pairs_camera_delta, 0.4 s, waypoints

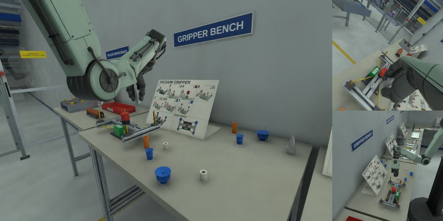R -133 -63 766, 8 96 26, -79 -10 60, 17, tips 19 37 148, 32 74 150, 8 72 148, -13 51 67. Base. Camera 1193, -7 -96 -26

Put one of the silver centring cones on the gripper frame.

position x=-23 y=+27 z=+18 rotation rx=-1.2 ry=-17.6 rz=-4.0 grip=-15 thumb thumb_x=+4 thumb_y=+20 thumb_z=-6 index index_x=-4 index_y=-14 index_z=-5 middle middle_x=-1 middle_y=-8 middle_z=-3 ring ring_x=+0 ring_y=+0 ring_z=+0 | base forward=+0 left=+0 turn_left=+0.0
